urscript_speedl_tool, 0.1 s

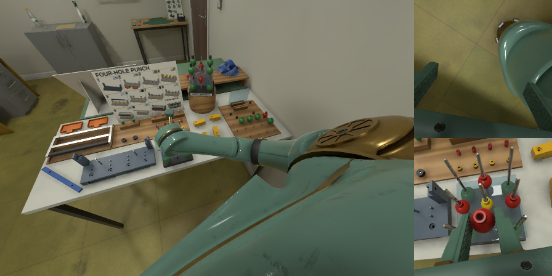R -146 458 366, -25 74 62, 92 -1 38, 29. L -293 669 -246, 0 100 0, 79 0 62, 110. Base. Head -38 51. Camera 1418, 0 78 63, 100 0 0

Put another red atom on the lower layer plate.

speedl(in_tool([-0.117, 0.002, 0.130, 0.00, 0.00, 0.00]), a=5) # right
rq_move(207) # right
speedl(in_tool([0.000, 0.000, 0.000, 0.00, 0.00, 0.00]), a=5) # left
rq_move(0) # left
set_base([0.000, 0.000, 0.00])
set_head([0.00, 0.00])
